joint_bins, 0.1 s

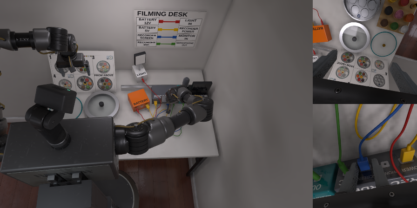R joints 60 65 -95 89 -37 -19 109, 507 -503 50, 34 -1 -94, 5 100 1, 29. L joints 131 2 -106 98 -69 39 -172, 457 10 474, 0 0 -100, 0 100 0, 110. Torso joints 941. Base. Camera -247 -240 1381, 49 -12 -87, -11 -99 8

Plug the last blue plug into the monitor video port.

130 131 129 133 124 128 127 78 128 128 128 128 128 128 128 255 128 128 128 128
